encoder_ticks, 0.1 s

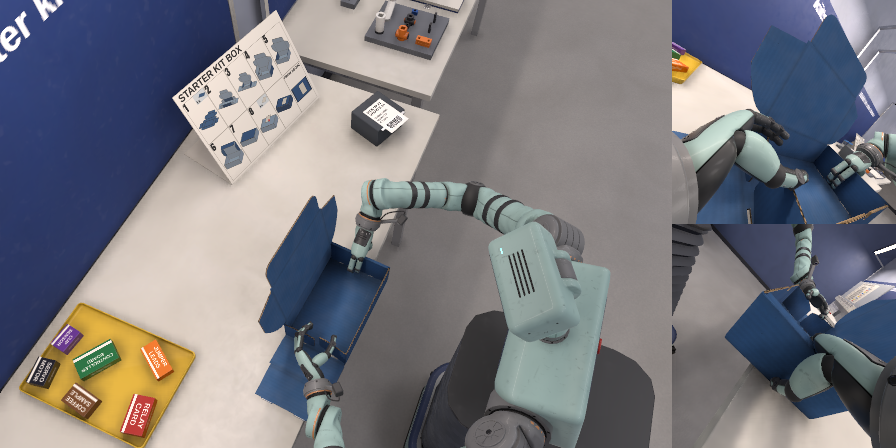R joints 50 43 -20 100 116 -96 -14, 516 -128 817, 1 15 -99, 6 99 15, 9, tips 13 32 103, 17 53 104, 4 54 103. L joints 66 74 -77 113 68 25 75, 524 101 880, -6 -99 -11, -100 7 -6, 48, tips 13 -9 104, 18 -69 105, 4 -69 105. Torso joints 143. Base. Camera 321 509 2137, 19 -47 -86, -92 -38 0
2622,2539,1816,3186,3372,952,1889,9,13,32,103,17,53,104,4,54,103,2796,2892,1174,3329,2827,2332,2901,48,13,-9,104,18,-69,105,4,-69,105,143,0,0,2048

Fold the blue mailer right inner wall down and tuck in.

2627,2541,1812,3188,3371,950,1895,8,13,32,102,17,53,104,4,54,103,2796,2891,1170,3328,2828,2330,2910,48,12,-8,104,18,-69,105,0,-68,106,142,0,0,2048
